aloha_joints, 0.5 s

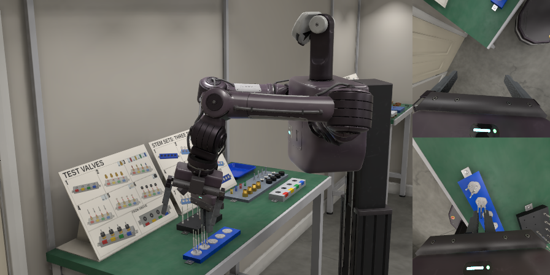R joints 98 2 -113 91 -67 7 -33, 423 45 879, 0 -1 -100, 53 -85 0, 12. L joints 143 70 -138 101 -74 18 -159, 500 384 1060, 23 -14 -96, -96 12 -25, 110. Torso joints 739. Base. Camera 571 1554 1519, -10 -97 -22, -99 10 -2
[2.502, 1.215, -2.403, 1.766, -1.292, 0.314, -2.777, 1.00, 1.707, 0.034, -1.979, 1.584, -1.170, 0.128, -0.584, 0.11, 0.739, 0.000, 0.000, 0.000]

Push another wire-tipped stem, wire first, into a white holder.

[2.502, 1.215, -2.403, 1.767, -1.292, 0.314, -2.775, 1.00, 1.760, 0.085, -1.951, 1.648, -1.198, 0.159, -0.620, 0.10, 0.739, 0.000, 0.000, 0.000]
